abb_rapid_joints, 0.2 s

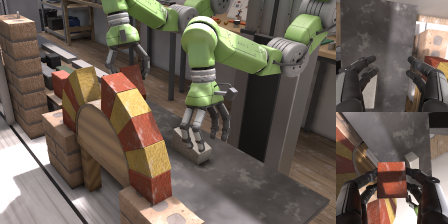R joints -4 -13 71 61 126 164 -34, 480 -92 231, -3 30 -95, -89 42 16, 49, tips 18 -33 146, 18 32 146, -18 32 146, -18 -33 146. L joints -11 -23 57 78 42 -145 -113, 443 191 141, 5 24 -97, 100 7 7, 70, tips 18 43 147, 18 -43 146, -18 -44 146, -18 43 146. Torso joints 691. Base. Camera 958 644 550, -58 -69 -44, -77 64 3
T_ROB_R: MoveAbsJ [-4.3,-13.4,71.1,61.3,125.8,163.8,-33.9], vmax, fine, tool0;
T_ROB_R: g_MoveTo 49.0;
T_ROB_R: Set_thumb [17.9,-33.0,145.8];
T_ROB_R: Set_index [18.4,32.0,145.7];
T_ROB_R: Set_middle [-18.4,32.2,146.0];
T_ROB_R: Set_ring [-18.4,-32.8,146.0];
T_ROB_L: MoveAbsJ [-10.9,-22.8,56.8,78.2,41.9,-144.6,-113.0], vmax, fine, tool0;
T_ROB_L: g_MoveTo 70.0;
T_ROB_L: Set_thumb [18.2,42.6,146.7];
T_ROB_L: Set_index [18.4,-43.4,146.4];
T_ROB_L: Set_middle [-18.4,-43.5,146.4];
T_ROB_L: Set_ring [-18.4,42.8,146.0];
Set_torso [691.2];
Set_base [0.0,0.0,0.0];

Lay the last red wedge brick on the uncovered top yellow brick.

T_ROB_R: MoveAbsJ [-11.1,-4.1,78.6,44.3,115.6,164.8,-35.5], vmax, fine, tool0;
T_ROB_R: g_MoveTo 34.4;
T_ROB_R: Set_thumb [18.0,0.4,133.4];
T_ROB_R: Set_index [18.4,-13.7,125.1];
T_ROB_R: Set_middle [-18.4,-13.5,124.3];
T_ROB_R: Set_ring [-18.4,13.7,124.4];
T_ROB_L: MoveAbsJ [-10.7,-22.6,55.0,77.2,42.1,-144.8,-116.7], vmax, fine, tool0;
T_ROB_L: g_MoveTo 70.3;
T_ROB_L: Set_index [18.4,-43.3,146.4];
T_ROB_L: Set_middle [-18.4,-43.4,146.4];
T_ROB_L: Set_ring [-18.4,43.1,146.0];
Set_base [0.1,0.0,0.0];
